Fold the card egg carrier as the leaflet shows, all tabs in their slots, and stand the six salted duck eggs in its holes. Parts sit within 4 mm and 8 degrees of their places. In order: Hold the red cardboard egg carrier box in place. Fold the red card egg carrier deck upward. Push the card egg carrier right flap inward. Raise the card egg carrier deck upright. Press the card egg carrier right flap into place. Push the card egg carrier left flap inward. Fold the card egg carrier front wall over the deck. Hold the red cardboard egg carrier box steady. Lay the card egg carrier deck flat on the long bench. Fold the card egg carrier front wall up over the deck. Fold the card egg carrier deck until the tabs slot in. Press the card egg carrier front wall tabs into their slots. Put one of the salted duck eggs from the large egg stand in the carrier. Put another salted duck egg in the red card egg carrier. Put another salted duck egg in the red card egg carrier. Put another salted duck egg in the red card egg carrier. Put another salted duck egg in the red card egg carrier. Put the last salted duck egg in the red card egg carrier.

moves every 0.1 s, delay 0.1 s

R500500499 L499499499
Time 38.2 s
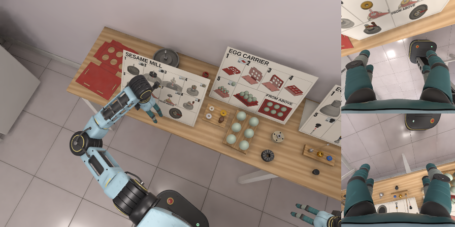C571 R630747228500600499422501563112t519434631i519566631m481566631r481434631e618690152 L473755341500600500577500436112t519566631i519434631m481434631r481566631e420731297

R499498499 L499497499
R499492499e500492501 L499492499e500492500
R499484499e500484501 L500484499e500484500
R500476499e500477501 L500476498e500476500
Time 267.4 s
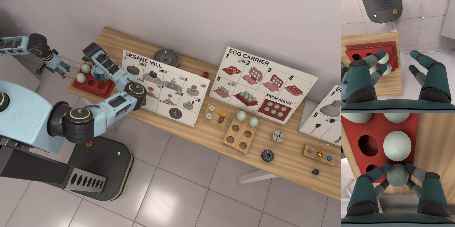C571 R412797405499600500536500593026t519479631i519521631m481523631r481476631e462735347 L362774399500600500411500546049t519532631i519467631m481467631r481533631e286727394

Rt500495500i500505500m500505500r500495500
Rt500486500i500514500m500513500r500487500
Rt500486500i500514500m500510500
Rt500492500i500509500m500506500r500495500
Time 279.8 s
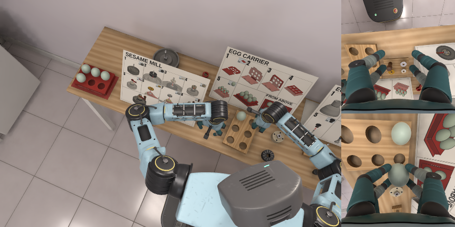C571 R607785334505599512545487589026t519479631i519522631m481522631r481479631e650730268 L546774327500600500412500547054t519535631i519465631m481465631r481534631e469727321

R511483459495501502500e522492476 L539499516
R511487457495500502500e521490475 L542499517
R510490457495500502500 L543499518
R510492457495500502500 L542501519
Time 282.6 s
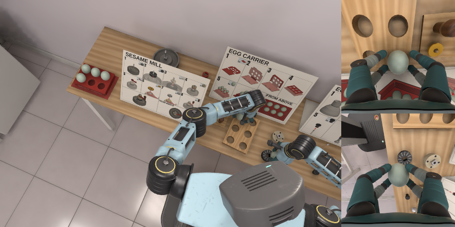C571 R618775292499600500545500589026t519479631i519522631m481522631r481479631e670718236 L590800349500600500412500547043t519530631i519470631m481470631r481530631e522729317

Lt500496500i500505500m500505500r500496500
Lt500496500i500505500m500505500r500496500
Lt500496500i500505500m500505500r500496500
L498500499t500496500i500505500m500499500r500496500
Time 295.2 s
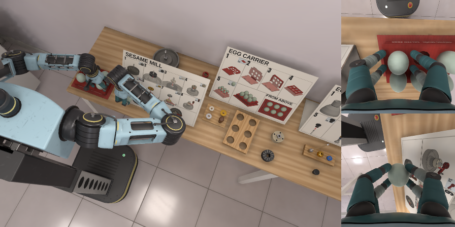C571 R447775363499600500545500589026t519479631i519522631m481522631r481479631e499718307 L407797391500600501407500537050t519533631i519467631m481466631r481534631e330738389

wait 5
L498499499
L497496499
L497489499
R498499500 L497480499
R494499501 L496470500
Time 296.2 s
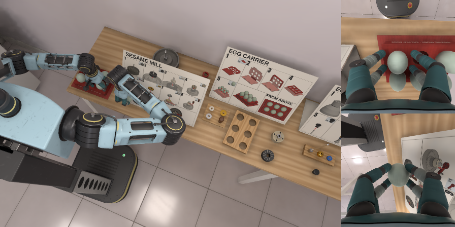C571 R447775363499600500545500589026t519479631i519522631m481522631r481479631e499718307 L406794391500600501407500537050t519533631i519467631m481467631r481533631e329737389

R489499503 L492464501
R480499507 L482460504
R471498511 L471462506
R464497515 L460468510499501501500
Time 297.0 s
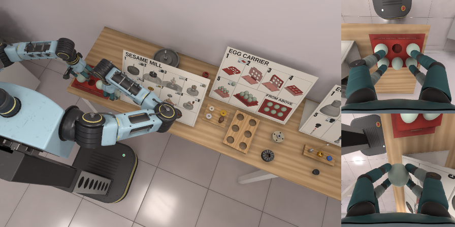C571 R429774371499600500545501589026t519479631i519522631m481522631r481479631e488729327 L387773396501600501408500540050t519533631i519467631m481467631r481533631e309730393

R458495521504497498500 L447493513500503501500
R458495523505496498500 L448496513499503501500
R459495524505496498500 L450498513500503501500
R459496525505496499500e466499533 L449499512500503501500
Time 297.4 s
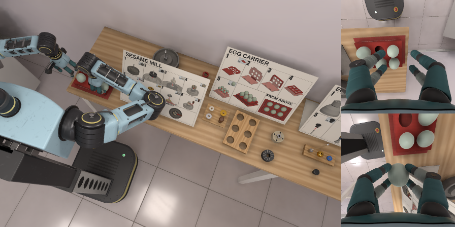C571 R414772380501600504541496591026t519479631i519522631m481522631r481479631e476732340 L369771401501600501410500544050t519533631i519467631m481467631r481533631e291725389

R460498525506496499500 L450499511500503501500
R460501525506496499500 L453499510
R463507524505496499500 L460500507
R470519520504497499500 L470500504
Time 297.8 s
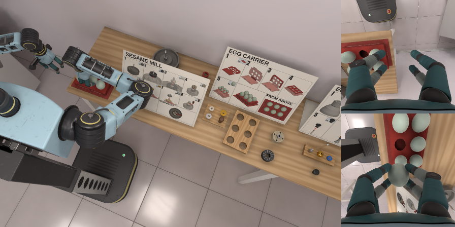C571 R400772389503600509537490592026t519479631i519522631m481522631r481479631e463732350 L351771405500600501411500546050t519533631i519467631m481467631r481533631e277717382

R479529516 L481501501
R489536511 L491500500
R495537506 L498499499500501500500
R499534502 L501499499
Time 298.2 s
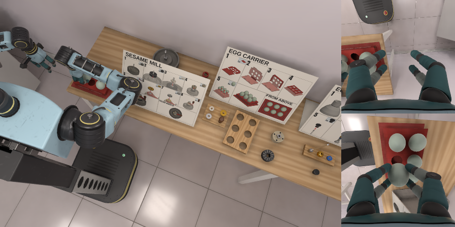C571 R392783395504599511535488593026t519479631i519522631m481522631r481479631e456735352 L344771406500600500411500546050t519533631i519467631m481467631r481533631e273715379

R500528499 L501499499500500500500
R500520498
R501512498
hold
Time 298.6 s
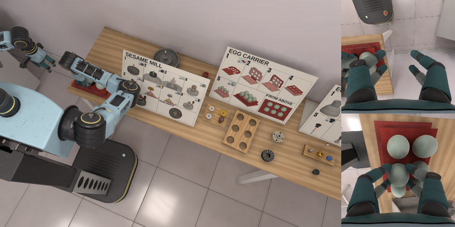C571 R392792396504599512535488593026t519479631i519522631m481522631r481479631e455737350 L345771406500600500412500547050t519533631i519467631m481467631r481533631e273715379

R501502499
hold
hold
hold
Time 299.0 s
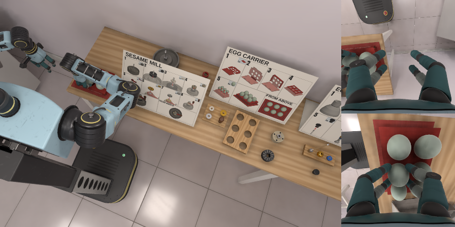C571 R392793396504599512535487593026t519479631i519522631m481522631r481479631e455737350 L345771406500600500412500547050t519533631i519467631m481467631r481533631e273715379

hold
hold
R502499498 L501500498
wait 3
R501500499
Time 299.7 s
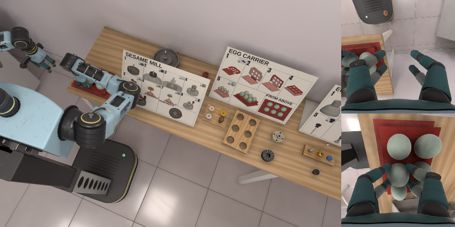C571 R392793395504599512535487593026t519479631i519522631m481522631r481479631e455738349 L345772406500600500412500547050t519533631i519467631m481467631r481533631e273715379

R503502499 L501499499
R505504499e503498501
R505505499
R504505499
R502505499
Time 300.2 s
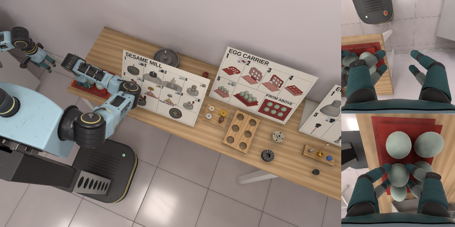C571 R393795396504599512535487593026t519479631i519522631m481522631r481479631e457737349 L345771406500600500412500547050t519533631i519467631m481467631r481533631e273715379

R502505499
Rt499505498i501491497m501491497r501509497
hold
hold
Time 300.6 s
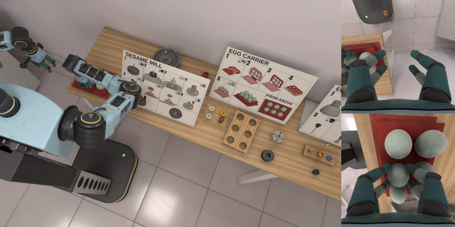C571 R393796396504599512535487593026t519479631i519522631m481522630r481479631e457737349 L345771406500600500412500547050t519533631i519467631m481467631r481533631e273715379

hold
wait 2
R501501499
hold
R501502499
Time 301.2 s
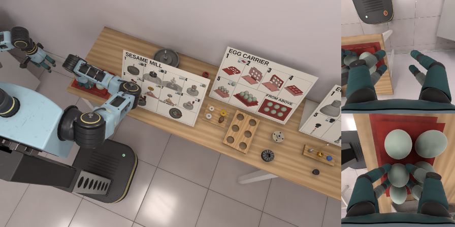C571 R393796396504599512535487593026t519479631i519521631m481521630r481479631e456738349 L345771406500600500412500547050t519533631i519467631m481467631r481533631e273715379

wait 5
Rt500503500i501496499m501496499r501505499
Rt500501500i500500501m500501500r500499500
Rt500498500i500502500m500502500r500498500
Rt500496500i500504500m500504500r500496500
Rt500494500i500506500m500505500r500494500
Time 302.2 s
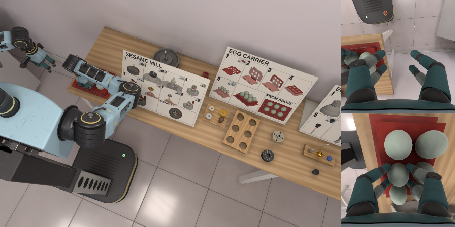C571 R393797396504599512535487593031t519477631i519524631m481524630r481476631e456738349 L345771406500600500412500547050t519533631i519467631m481467631r481533631e273715379

Rt499493500i500506500m500506501r500494500
Rt499496500i500503500m500503501r500497500
hold
hold
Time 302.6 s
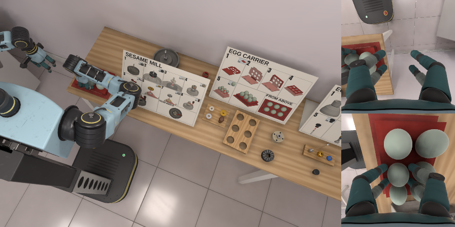C571 R393797396504599512535487593041t518471631i519528631m481528631r481472631e456738349 L345771406500600500412500547050t519533631i519467631m481467631r481533631e273715379

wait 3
R501498499
R501496499
R501492498
R501488498
R501482498
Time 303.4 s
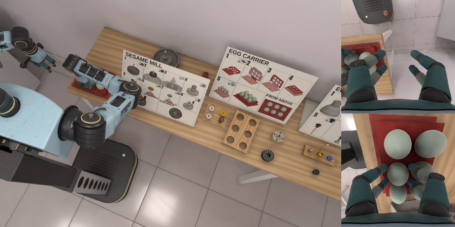C571 R394796396504599512535487593041t518471631i519528631m481528631r481472631e457737349 L345771406500600500412500547050t519533631i519467631m481467631r481533631e273715379

R501477498
R501472497
R502469495
R505468491499500500500
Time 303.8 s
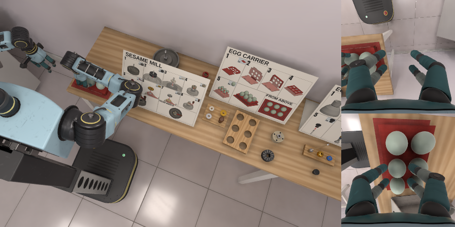C571 R394787395503599512535487593041t518471631i519528631m481528631r481472631e458735350 L345771406500600500412500547050t519533631i519467631m481467631r481533631e273715379

R508469488497500501500
R510472483495500501500
R512476479495500501500e514494497
R515482475494500501500e519491496
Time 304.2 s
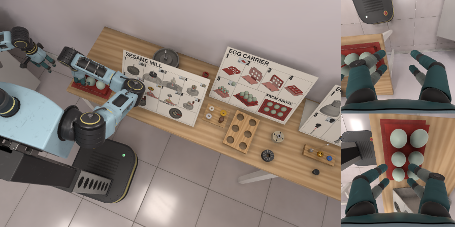C571 R396776391502600509535491593041t518471631i519528631m481528631r481472631e462733350 L345771406500600500412500547050t519533631i519467631m481467631r481533631e273715379

R517488471494500502500e524488494
R517492470494500502500e525488493
R516494471495500502500e524486493
R513496477496500501500e519488494
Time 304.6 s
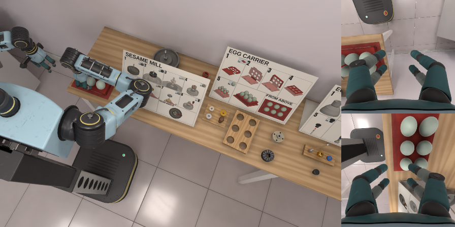C571 R402772381500600503535497594041t518471631i519528631m481528631r481472631e471729347 L345772406500600500412500547050t519533631i519467631m481467631r481533631e273715379

R509498484
R505500491498500500500
R503500495
hold
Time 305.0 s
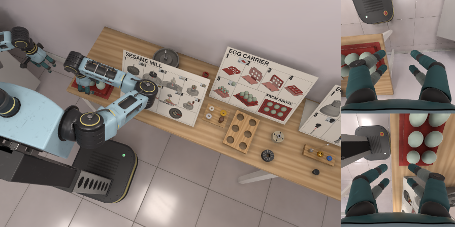C571 R404771376499600501535499594041t518471631i519528631m481528631r481472631e474727346 L345771406500600500412500547050t519533631i519467631m481467631r481533631e273715379

hold
hold
B499500500
R500500499 B491500500
B476500500
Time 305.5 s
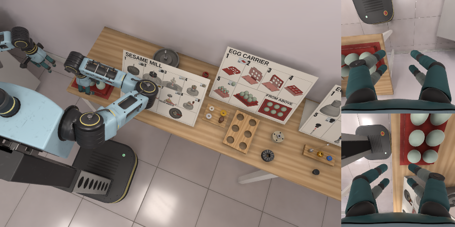C571 R405771376499600500535500594041t518471631i519528631m481528631r481472631e474727345 L345772406500600500412500547050t519533631i519467631m481467631r481533631e273715378

B461500500
B451500499
B447500499
B450500500
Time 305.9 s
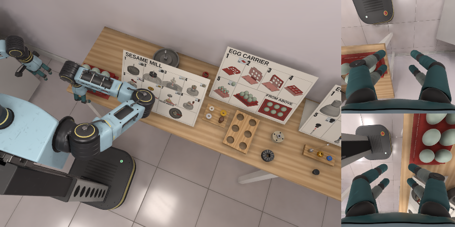C571 R399771358499600500535500594041t518471631i519528631m481528631r481472631e468727326 L339771389500600501412500547050t519533631i519467631m481467631r481533631e266714359

B460500500
B475500500
hold
hold
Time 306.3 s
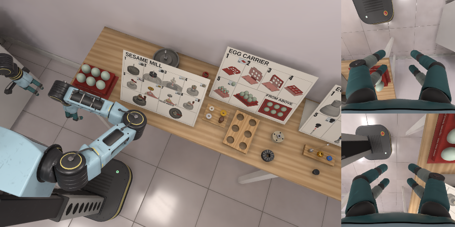C571 R394771344499600501535500594041t518471631i519528631m481528631r481472631e464727315 L335771374500600501412500547050t519533631i519467631m481467631r481533631e263715348

L502501503
hold
hold
hold
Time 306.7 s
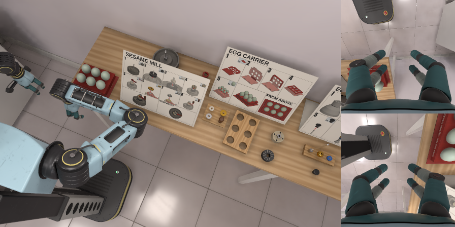C571 R395771346499600500535500594041t518471631i519528631m481528631r481472631e464727315 L335772376500600500412500547050t519533631i519467631m481467631r481533631e263715349

hold
hold
hold
hold
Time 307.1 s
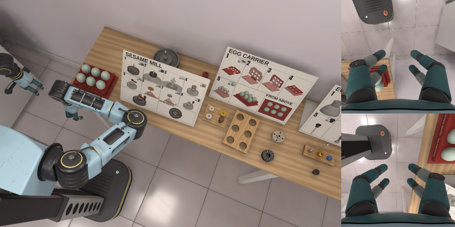C571 R395771345499600500535500594041t518471631i519528631m481528631r481472631e464727315 L335771375500600500412500547050t519533631i519467631m481467631r481533631e263715349

hold
hold
hold
hold
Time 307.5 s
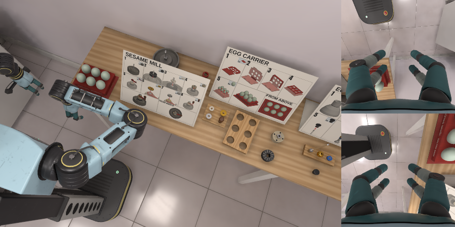C571 R395771345499600500535500594041t518471631i519528631m481528631r481472631e464727315 L335771375500600500412500547050t519533631i519467631m481467631r481533631e263715348

hold
hold
hold
hold
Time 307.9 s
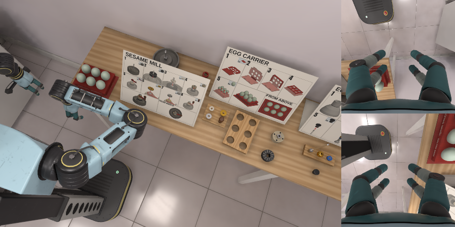C571 R395771345499600500535500594041t518471631i519528631m481528631r481472631e464727315 L335771375500600500412500547050t519533631i519467631m481467631r481533631e263715348

hold
hold
hold
hold
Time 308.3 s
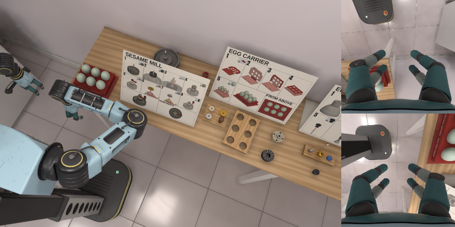C571 R395771345499600500535500594041t518471631i519528631m481528631r481472631e464727315 L335771375500600500412500547050t519533631i519467631m481467631r481533631e263715348

done
